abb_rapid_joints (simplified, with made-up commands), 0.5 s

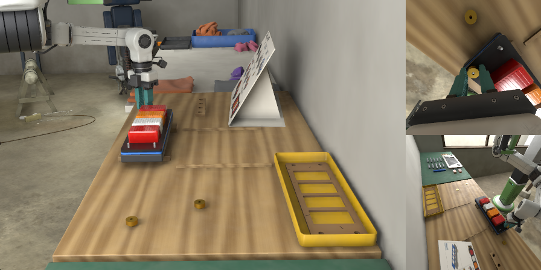R joints -122 81 97 76 -83 -81 159, 419 539 73, 0 0 -100, 91 -41 0, 28. Torso joints 473. Base. Camera 937 -939 533, -20 92 -35, 98 20 -3
MoveAbsJ [-121.8,80.9,96.7,76.1,-82.7,-81.4,158.7], v10, fine, tool0;
g_MoveTo 28.1;
Set_torso [473.2];
Set_base [0.0,0.0,0.0];

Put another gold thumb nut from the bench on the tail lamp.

MoveAbsJ [-122.3,81.7,96.1,77.0,-83.3,-81.8,146.9], v30, fine, tool0;
g_MoveTo 32.8;
Set_base [0.1,-0.1,0.0];
